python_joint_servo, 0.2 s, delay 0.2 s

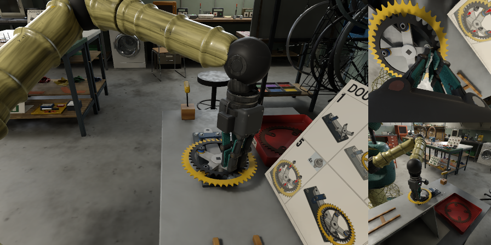R joints 116 -17 -82 117 67 -79 110, 515 -577 967, 0 0 -100, -44 -90 0, 8. Torso joints 507. Base. Camera 75 -714 1312, 74 47 -48, 53 -85 0
arm.servo_j([2.026, -0.304, -1.431, 2.040, 1.175, -1.381, 1.927])
arm.gripper.move(0.008)
torso.move(0.507)
base.move(0.000, 0.000, 0.000)

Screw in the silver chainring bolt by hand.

arm.servo_j([2.121, -0.265, -1.341, 2.026, 1.110, -1.290, 1.196])
arm.gripper.move(0.017)
torso.move(0.506)
